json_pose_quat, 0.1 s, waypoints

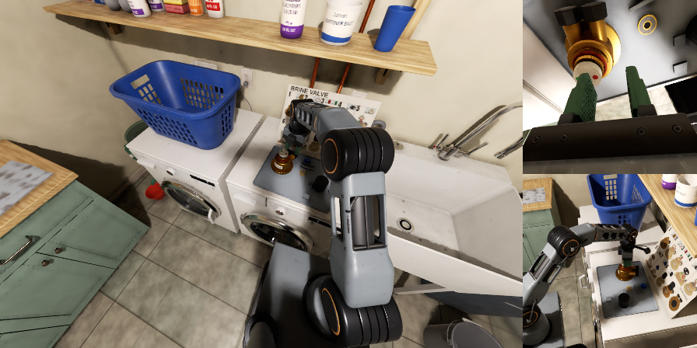R 564 228 148, 0 0 -100, -34 -94 0, 38. Base. Camera 9 190 698, 55 19 -81, 32 -95 0
{"arm": {"position": [0.564, 0.228, 0.148], "rotation": [0.001, -0.985, 0.173, -0.002], "gripper": 0.038}, "base": [0.000, 0.000, 0.000]}

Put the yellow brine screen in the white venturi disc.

{"arm": {"position": [0.559, 0.196, 0.120], "rotation": [0.001, -0.995, 0.099, -0.002], "gripper": 0.043}}
